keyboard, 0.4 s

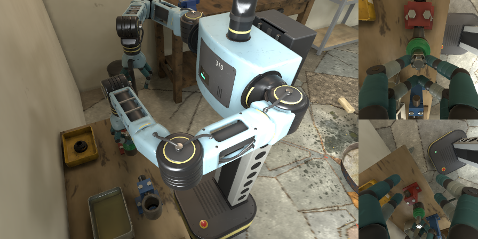R -163 552 730, 1 100 0, 99 -1 -10, 56, tips 19 -36 131, 19 36 131, -19 37 131, -19 -36 131. L -175 626 507, 1 100 0, 91 0 42, 17, tips 19 17 130, 19 -17 131, -19 -5 126, -19 5 126. Base. Camera 778, 0 72 69, 100 0 0

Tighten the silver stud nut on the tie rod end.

L> a6 s1 e20 x14
